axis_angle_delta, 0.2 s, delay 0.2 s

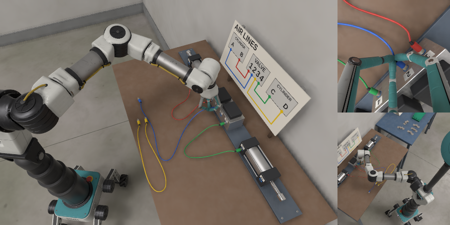R 355 -782 54, 8 -12 -99, 60 -79 14, 0, tips 0 -4 199, 7 4 199, -6 0 197. Base. Camera -313 -689 968, 56 10 -82, 11 -99 -4

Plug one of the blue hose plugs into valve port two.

position: -0.2 0.2 0.4; gripper: 0.9; thumb: 0.0 -0.7 0.0; index: 0.3 0.2 0.0; middle: -0.4 0.5 0.2
base: 0.0 0.0 0.0
